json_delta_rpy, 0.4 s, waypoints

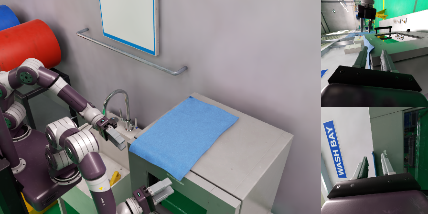R 205 -606 1402, 93 -33 18, 16 -6 -98, 39. L 247 -328 1410, -6 -97 -24, 25 22 -94, 40. Camera -392 -1087 2308, 61 53 -59, 65 -76 -1

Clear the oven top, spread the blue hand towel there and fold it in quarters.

{"right": {"position": {"x": 39.2, "y": -11.8, "z": 11.0}, "rotation": {"roll": 1.6, "pitch": 4.3, "yaw": 0.1}}, "left": {"position": {"x": -5.1, "y": -49.9, "z": -1.3}, "rotation": {"roll": 0.2, "pitch": 0.9, "yaw": 5.8}, "grip": 0.39}}
